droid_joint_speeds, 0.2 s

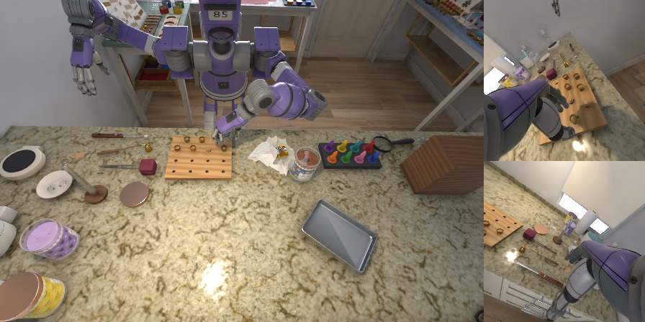R joints 110 119 -36 121 109 -87 18, 297 -438 207, 0 0 -100, 99 -12 0, 96, tips 15 -12 123, 21 106 124, 4 106 125, -13 107 122. L joints 110 34 -55 108 94 -83 -9, 469 15 82, 0 1 -100, -17 99 1, 40, tips 15 -20 125, 24 -75 126, 7 -74 126, -10 -40 66. Torso joints 329. Base. Camera 1003 16 694, -57 6 -82, 5 100 4

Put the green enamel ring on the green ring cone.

[0.00, 0.00, 0.00, 0.00, 0.00, 0.00, 0.00, 0.00, 0.000, 0.000, 0.000, 0.000, 0.000, 0.000, 0.000, 0.000, 0.000, 0.000, 0.000, 0.000, -0.12, -0.11, -0.09, -0.06, -0.09, 0.09, -0.15, 0.59, 0.000, 0.000, 0.000, 0.000, 0.000, 0.000, 0.000, 0.000, 0.000, 0.000, 0.000, 0.000, 0.000, 0.000, 0.000, 0.00]
